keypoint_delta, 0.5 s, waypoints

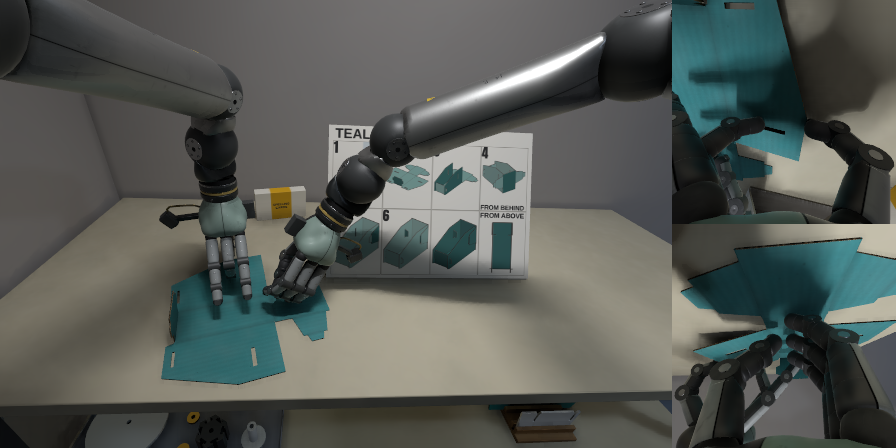R -77 377 404, -54 82 -19, 34 0 -94, 3, tips 0 -11 145, 23 10 147, 0 10 147, -23 10 147. L -180 383 462, 2 100 -4, -32 5 95, 37, tips 0 29 129, 23 -102 130, 0 -26 130, -23 -103 129. Base. Camera 409, 3 52 86, 100 -6 0

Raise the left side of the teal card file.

R501510499501499497498499505t500500500i500505502m500500500r500500500 L500493499503500494499500504t500495498i500498498m500499500r500500500 B500500500
